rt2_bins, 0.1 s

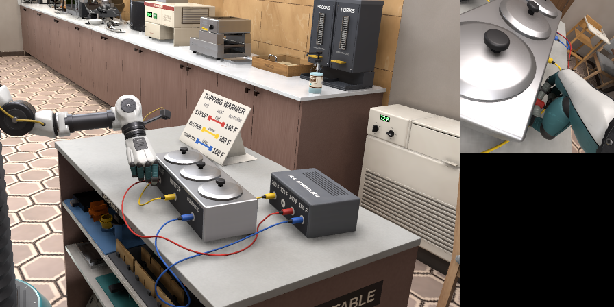R 560 -441 28, 12 1 -99, 5 -100 0, 3, tips 17 33 106, 18 58 108, 6 45 63, -10 43 56, -22 42 51. Base. Camera 271 -1777 600, 34 88 -33, 94 -35 5

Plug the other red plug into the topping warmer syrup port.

0 129 128 128 128 126 129 254 128 128 128 128 128 128 128 128 128 128 128 128 128 128 128 128 128 128
